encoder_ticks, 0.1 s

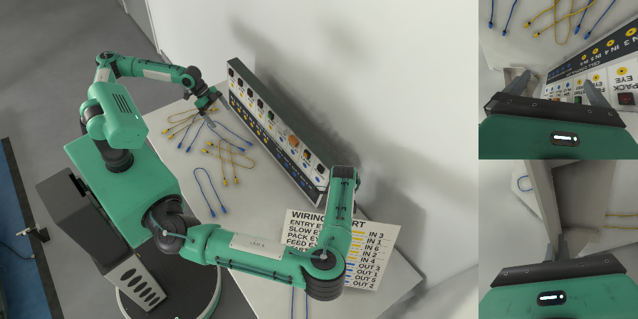R joints 120 60 -132 98 88 -101 78, 528 -517 1061, -26 -45 -86, 66 57 -50, 3. L joints 76 61 -77 121 94 -55 -14, 534 158 1066, 22 -60 -77, 94 34 0, 110. Torso joints 688. Base. Camera -26 -627 2127, 37 43 -82, 77 -64 0
3416,2727,546,3160,3052,902,2937,3,2913,2741,1176,3422,3112,1420,1892,110,688,0,0,2048

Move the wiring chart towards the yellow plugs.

3401,2760,571,3156,2991,902,2853,0,2911,2741,1174,3422,3109,1423,1892,110,690,0,0,2048
